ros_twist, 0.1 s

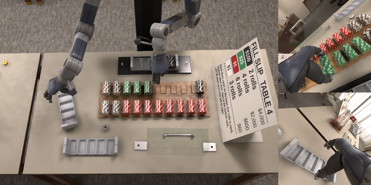R 512 -425 112, 0 0 -100, 29 -96 0, 92, tips 15 -7 125, 24 100 126, 6 100 125, -10 40 66, -21 39 60. L 391 36 103, 0 0 -100, -100 -1 0, 61, tips 15 -9 125, 24 -85 125, 6 -85 125, -10 -42 56, -22 -42 51. Base. Camera 1061 -5 1303, -43 -3 -90, -1 100 -3

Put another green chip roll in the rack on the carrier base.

right_twist: {linear: {x: 0.000, y: 0.000, z: 0.000}, angular: {x: 0.00, y: 0.00, z: 0.00}}
right_gripper: {position: 0.092}
right_thumb: {thumb_x: 0.000, thumb_y: 0.000, thumb_z: 0.000}
right_index: {index_x: 0.000, index_y: 0.000, index_z: 0.000}
right_middle: {middle_x: 0.000, middle_y: 0.000, middle_z: 0.000}
right_ring: {ring_x: 0.000, ring_y: 0.000, ring_z: 0.000}
right_little: {little_x: 0.000, little_y: 0.000, little_z: 0.000}
left_twist: {linear: {x: -0.150, y: -0.064, z: 0.004}, angular: {x: 0.00, y: 0.00, z: 0.00}}
left_gripper: {position: 0.046}
left_thumb: {thumb_x: 0.000, thumb_y: 0.000, thumb_z: 0.000}
left_index: {index_x: 0.000, index_y: 0.000, index_z: 0.000}
left_middle: {middle_x: 0.000, middle_y: 0.000, middle_z: 0.000}
left_ring: {ring_x: 0.000, ring_y: 0.000, ring_z: 0.000}
left_little: {little_x: 0.000, little_y: 0.000, little_z: 0.000}
cmd_vel: {linear: {x: 0.000, y: 0.000}, angular: {z: 0.00}}
